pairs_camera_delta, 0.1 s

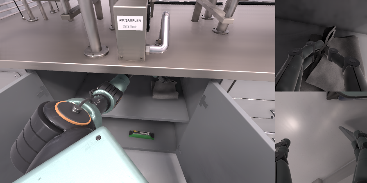R 365 542 406, 0 72 70, -64 -53 55, 126, tips 0 -75 146, 12 74 147, -12 74 147. L 186 -75 869, 75 45 48, 6 68 -73, 0, tips 0 11 146, 12 -3 147, -12 -4 146. Head 50 44. Camera 1021, 0 -72 -70

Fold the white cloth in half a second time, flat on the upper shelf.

R: position x=+0 y=+0 z=+0 rotation rx=+0.1 ry=+0.0 rz=+0.0 | L: position x=-1 y=-1 z=+16 rotation rx=+1.2 ry=-1.8 rz=+0.5 thumb thumb_x=+0 thumb_y=-26 thumb_z=-15 index index_x=+0 index_y=+20 index_z=-11 middle middle_x=+0 middle_y=+18 middle_z=-9
